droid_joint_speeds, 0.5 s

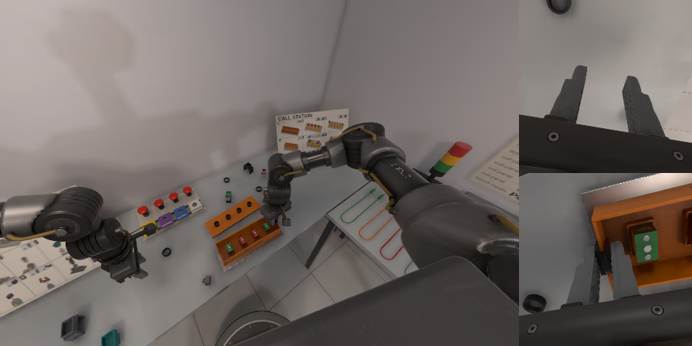R joints 80 26 -110 101 -67 -14 149, 470 -193 795, 1 0 -100, -25 97 0, 13. L joints 93 40 -117 126 -68 -13 -82, 400 269 872, 1 0 -100, -97 -25 -1, 38. Torso joints 760. Base. Camera 128 -24 1458, 67 -20 -71, -29 -96 0

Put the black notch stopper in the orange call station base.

[-0.01, 0.00, 0.00, -0.01, 0.01, -0.01, -0.01, 1.00, 0.00, 0.00, 0.00, 0.00, 0.00, 0.00, 0.00, 0.65, 0.000, 0.000, 0.000, 0.000]
